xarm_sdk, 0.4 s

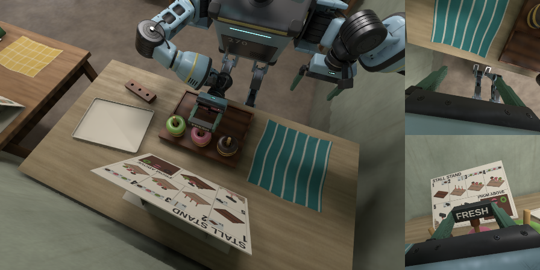R 601 -56 943, 100 -4 6, -4 -100 0, 79. L 402 261 1025, 0 0 -100, 0 -100 0, 110. Base. Camera 890 47 1509, -40 -14 -91, -34 94 0
right.set_servo_cartesian([601.0, -55.7, 942.6, -1.5, -86.8, 179.0])
right.set_gripper_position(610)
left.set_servo_cartesian([402.3, 261.0, 1025.3, 180.0, -0.1, 0.0])
left.set_gripper_position(850)
base.move(0.0, 0.0, 0.0)

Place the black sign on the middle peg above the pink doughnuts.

right.set_servo_cartesian([601.4, -56.7, 934.1, -0.7, -86.7, 178.2])
right.set_gripper_position(562)
left.set_servo_cartesian([402.1, 260.9, 1025.1, 180.0, -0.1, 0.0])
